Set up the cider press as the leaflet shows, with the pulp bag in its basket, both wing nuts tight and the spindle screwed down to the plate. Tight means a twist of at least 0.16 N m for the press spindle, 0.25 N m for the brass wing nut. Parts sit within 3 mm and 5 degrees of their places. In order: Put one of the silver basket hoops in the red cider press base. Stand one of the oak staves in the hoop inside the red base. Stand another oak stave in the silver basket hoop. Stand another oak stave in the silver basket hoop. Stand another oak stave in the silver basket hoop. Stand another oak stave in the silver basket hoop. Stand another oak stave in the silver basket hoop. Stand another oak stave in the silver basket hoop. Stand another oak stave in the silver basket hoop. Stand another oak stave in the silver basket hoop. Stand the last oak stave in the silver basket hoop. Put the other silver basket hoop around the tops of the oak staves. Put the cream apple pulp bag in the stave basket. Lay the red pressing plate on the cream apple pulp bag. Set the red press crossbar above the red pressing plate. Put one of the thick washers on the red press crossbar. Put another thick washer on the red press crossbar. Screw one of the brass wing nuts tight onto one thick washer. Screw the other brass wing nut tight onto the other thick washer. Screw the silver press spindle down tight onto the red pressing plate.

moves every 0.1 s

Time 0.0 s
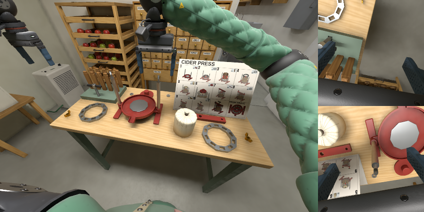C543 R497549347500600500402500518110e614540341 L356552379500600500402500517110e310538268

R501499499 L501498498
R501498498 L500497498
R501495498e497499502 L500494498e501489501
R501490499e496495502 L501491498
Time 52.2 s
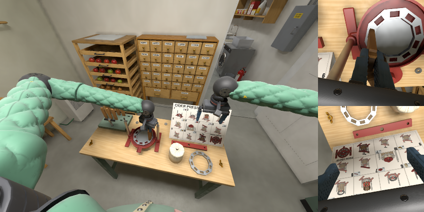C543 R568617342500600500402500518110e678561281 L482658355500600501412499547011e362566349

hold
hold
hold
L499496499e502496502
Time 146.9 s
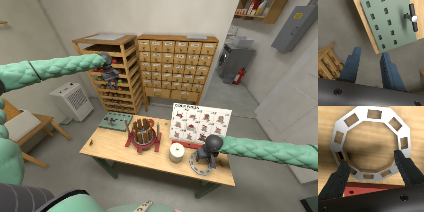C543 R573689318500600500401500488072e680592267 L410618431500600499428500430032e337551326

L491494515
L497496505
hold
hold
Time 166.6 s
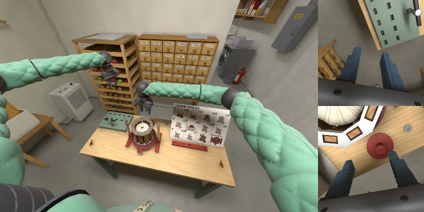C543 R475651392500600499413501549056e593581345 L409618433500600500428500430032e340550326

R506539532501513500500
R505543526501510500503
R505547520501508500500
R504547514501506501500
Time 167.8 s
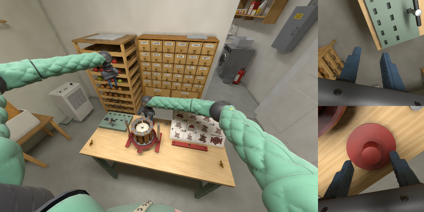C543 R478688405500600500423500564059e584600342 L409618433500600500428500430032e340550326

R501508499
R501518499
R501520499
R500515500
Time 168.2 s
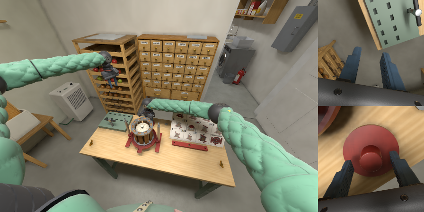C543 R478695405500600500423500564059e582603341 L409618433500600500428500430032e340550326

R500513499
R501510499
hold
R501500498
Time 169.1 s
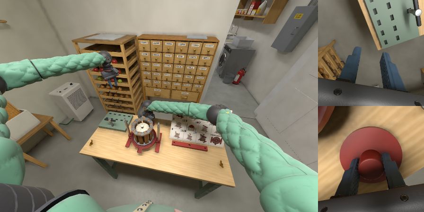C543 R478699405500600500423500564035e581606340 L409618433500600500428500430032e340550326

R501488499
R501479499
R501476499
R501479498
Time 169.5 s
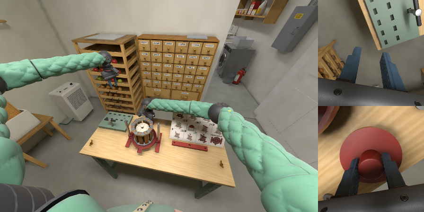C543 R478694405500600500423500564035e583603341 L410618433500600500428500430032e340550326

R500486498
hold
hold
R501497499
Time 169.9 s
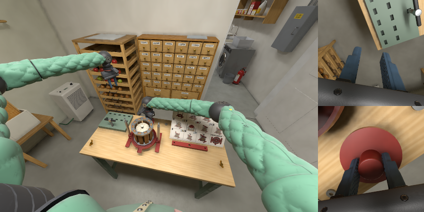C543 R478691405500600500423500564035e583601341 L409618433500600500428500430032e340550326

R501494499
R501479499e496499502
R501462498e500491504
R501450496e501482506
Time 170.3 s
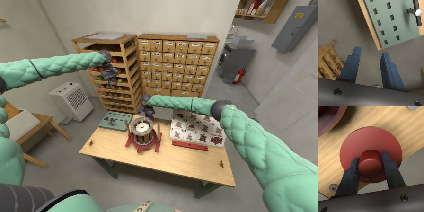C543 R478682404500600501423500564035e585598342 L409617432500600500428500430032e340550326

R500444495e501476507
R499442493
R499443489
R498445484
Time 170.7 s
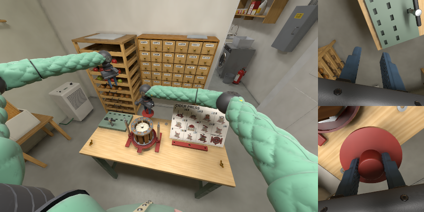C543 R477662402500600501423500564035e590586345 L409617433500600500428500430032e340550326

R498449479
R496455468
R494464458
R493480450
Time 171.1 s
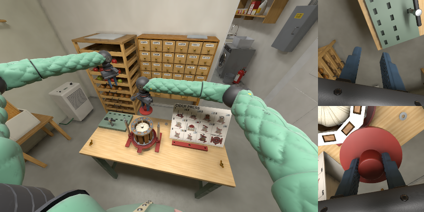C543 R475641389500600501423500564035e594578345 L409617433500600500428500430032e340550326

R492494447
R492503447
R492507451
R495510463
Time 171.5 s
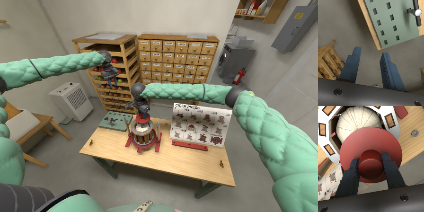C543 R472641369500600501423500564035e596580345 L409617433500600500428500430032e340550326

R497511474
R499506487
hold
hold
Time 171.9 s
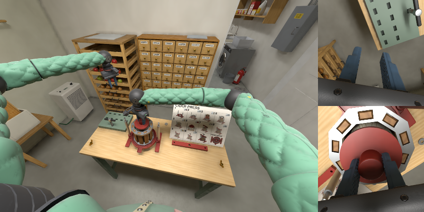C543 R471645362500600500423500564035e595582344 L409617433500600500428500430032e340550326

hold
R500501498
R500504498
R500507498
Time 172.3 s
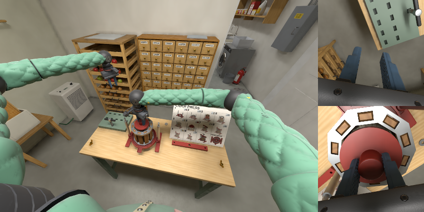C543 R470647362500600500423500564035e595583344 L409617433500600500428500430032e340550326

R501507498
R501507499
R501507499
R501507499
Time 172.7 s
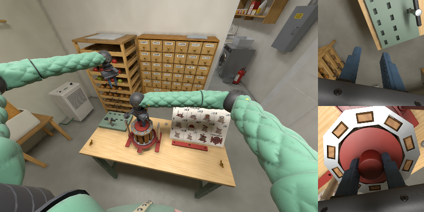C543 R470651362501600500423500564035e595585344 L409617433500600500428500430032e340550326

R501507498
R501507498
R501506498
R501503499
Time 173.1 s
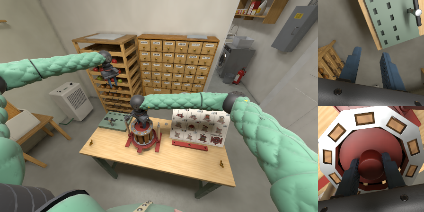C543 R470655362500600500423500564035e595587343 L409617433500600500428500430032e340550326

hold
hold
R501499498500500500520
hold
hold
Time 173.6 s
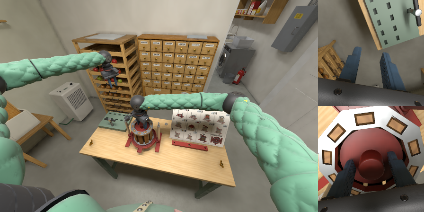C543 R470655362500600500423500564055e595587343 L409617433500600500428500430032e340550326

R500498499
R500496499
R501483499
R503468499
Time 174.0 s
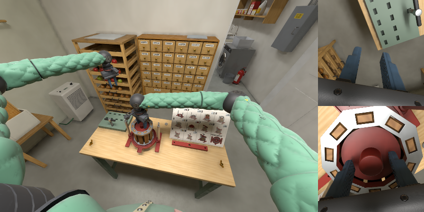C543 R470651362500600500423500564055e595586344 L409617433500600500428500430032e340550326

R508456497500503501500
R517455495500506501503
R532462493501510501500
R544474492501515501497
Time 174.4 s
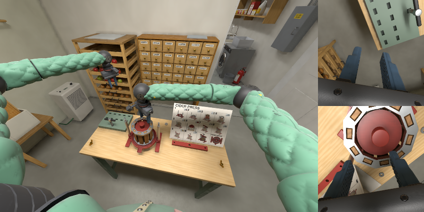C543 R480634360499600502431498572058e604577343 L410617433500600500428500430032e340550326

R552486491501518501500
R554495491501518501493
R554501490501518501500
R552505490501518501500
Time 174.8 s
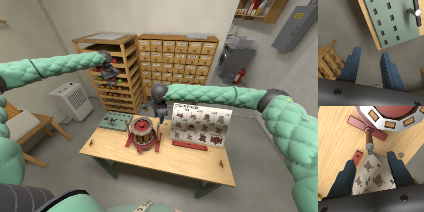C543 R502633357498600504453496588051e625577333 L409617433500600500428500430032e339550326

R552508491501519500500
R552510491501518500500
R553513490502518500503
R552516490502517500496
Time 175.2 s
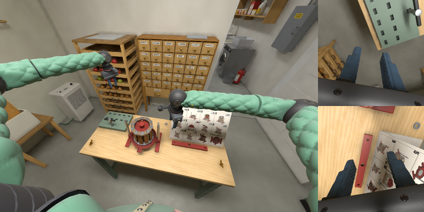C543 R524638353499600507478493597054e645580319 L409617433500600500428500430032e339550327

R549520492501517500500
R548525492501517500500
R545530492501515500500
R541534492502513500500
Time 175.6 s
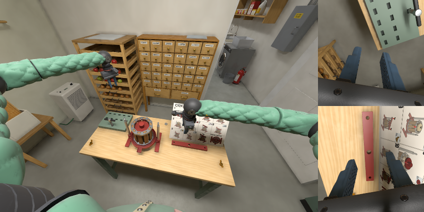C543 R544650350500600508501492600047e660585303 L408617433500600500428500430032e339550327

R535538494502512500500
R531543494501511500500
R524546495501508500503e506518482
R519549496501506499500e503518487
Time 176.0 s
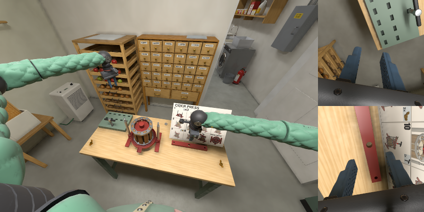C543 R555669349501599510516490598047e667593291 L408617434500600500428500430032e338550327

R513549497501504499500e498520492
R508546497500503500496
R504537498
R502527498
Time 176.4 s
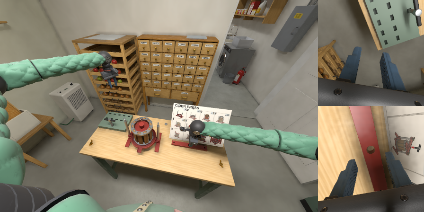C543 R558688348502600510519490598046e666601287 L408618434500600500428500430032e339550327

R501513499
hold
hold
hold
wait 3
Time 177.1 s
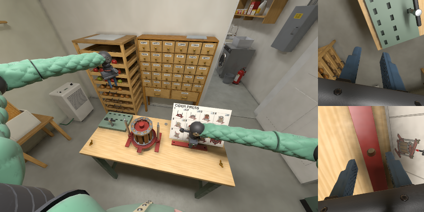C543 R558690348502599510519490598046e666603287 L408618434500600500428500430032e339550327

R500509501
R500519502
R500521501
R501516501501499500500
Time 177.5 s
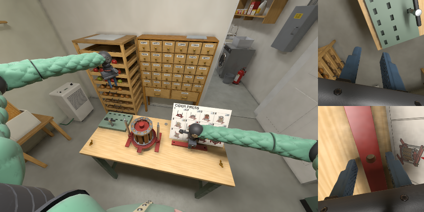C543 R558697349502599510519490598046e664606287 L408618434500600500428500430032e339550327

R501513500
R501510499
R501505499
hold
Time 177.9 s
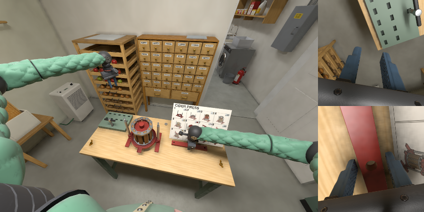C543 R558701349502599511518489598046e664608287 L408618433500600500428500430032e339550327

hold
R501499499500500500460
R501499499500500500460
R501499499500500500460
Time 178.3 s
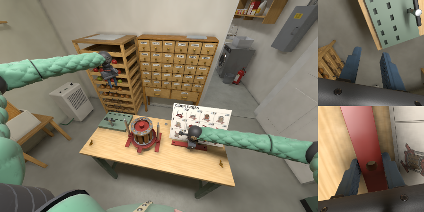C543 R558702349502599510519489598035e664608287 L408618434500600500428500430032e339550327

hold
R501497499
R501489498e500494505
R500480497
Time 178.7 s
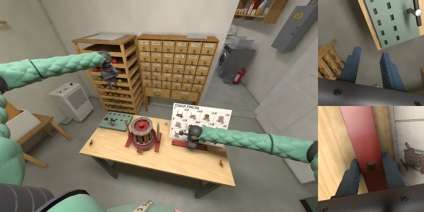C543 R558700349502599510519490598035e664607287 L408617433500600500428500430032e339550327

R500475498
R500475497
R500483497
hold
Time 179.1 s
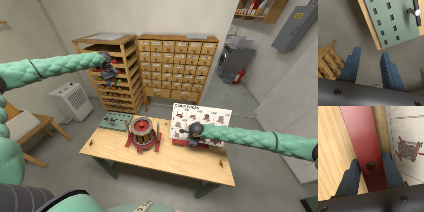C543 R558693348502599510518489598035e665603287 L408617433500600500428500430032e338550327

hold
hold
hold
hold
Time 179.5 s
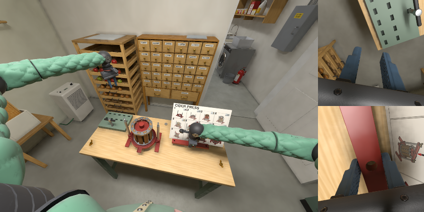C543 R558693348502599510518489598035e665603287 L408617433500600500428500430032e338550327

R500478499
R501460499
R501447500
R500444498e505477506
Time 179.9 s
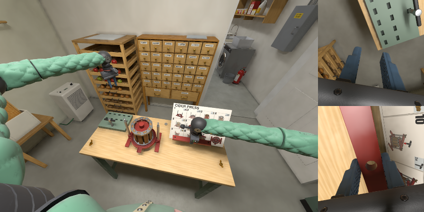C543 R558677348502599510518489598034e667598287 L408617433500600500428500430032e338550327

R500440499e505474507
R501440499e503474507
R501440499e503475506
R499440500e501475508
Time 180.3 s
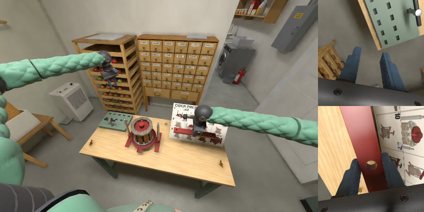C543 R558653348502599510519489598034e670587288 L408617433500600500428500430032e338550327

R492442500e495477515
R482445502e489481523
R468458504499500501500e478488534
R455471506498500501500e467494544
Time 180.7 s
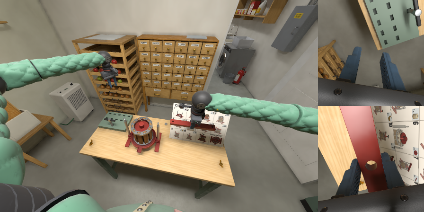C543 R550636349502600510519490598034e666579297 L408617433500600500428500430032e338550327

R447484508e458500549
R446492508499499500500
R445495506498499501500
R446495506
